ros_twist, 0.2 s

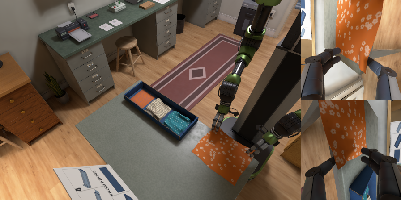R 411 -123 36, 79 24 -57, 59 -1 81, 49, tips 0 -34 146, 12 33 146, -12 32 146. L 413 81 35, 79 -24 -57, -59 0 -81, 49, tips 0 34 145, 12 -33 147, -12 -32 147. Base. Camera 1009 38 950, -41 -49 -77, -71 70 -7

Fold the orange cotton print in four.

right_twist: {linear: {x: -0.008, y: -0.001, z: -0.012}, angular: {x: 0.00, y: 0.00, z: 0.00}}
right_gripper: {position: 0.032}
right_thumb: {thumb_x: 0.000, thumb_y: 0.061, thumb_z: 0.000}
right_index: {index_x: 0.000, index_y: -0.061, index_z: 0.000}
right_middle: {middle_x: 0.000, middle_y: -0.054, middle_z: 0.006}
left_twist: {linear: {x: -0.008, y: -0.001, z: -0.011}, angular: {x: 0.00, y: 0.00, z: 0.00}}
left_gripper: {position: 0.031}
left_thumb: {thumb_x: 0.000, thumb_y: -0.061, thumb_z: 0.000}
left_index: {index_x: 0.000, index_y: 0.060, index_z: 0.000}
left_middle: {middle_x: 0.000, middle_y: 0.059, middle_z: 0.000}
cmd_vel: {linear: {x: 0.000, y: 0.000}, angular: {z: 0.00}}
